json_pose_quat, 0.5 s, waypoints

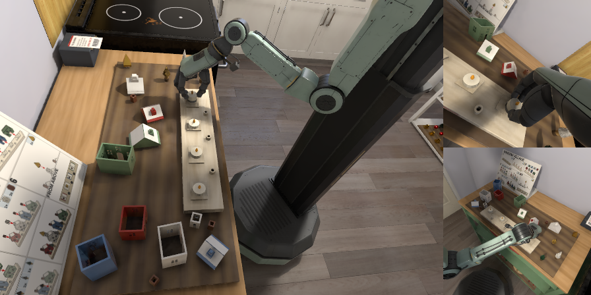R 414 -313 72, 0 0 -100, 92 -39 0, 28, tips 19 32 149, 31 78 150, 8 79 149, -14 52 68. Base. Camera 765 324 695, -41 -47 -78, -86 49 15
{"arm": {"position": [0.414, -0.313, 0.072], "rotation": [0.002, -0.833, -0.553, 0.001], "gripper": 0.028, "thumb": [0.019, 0.032, 0.149], "index": [0.031, 0.078, 0.150], "middle": [0.008, 0.079, 0.149], "ring": [-0.014, 0.052, 0.068]}, "base": [0.000, 0.000, 0.000]}

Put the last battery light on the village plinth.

{"arm": {"position": [0.414, -0.313, 0.066], "rotation": [0.001, -0.833, -0.553, 0.001], "gripper": 0.013, "thumb": [0.020, 0.043, 0.146], "index": [0.030, 0.073, 0.149], "middle": [0.008, 0.075, 0.148], "ring": [-0.013, 0.051, 0.068]}}
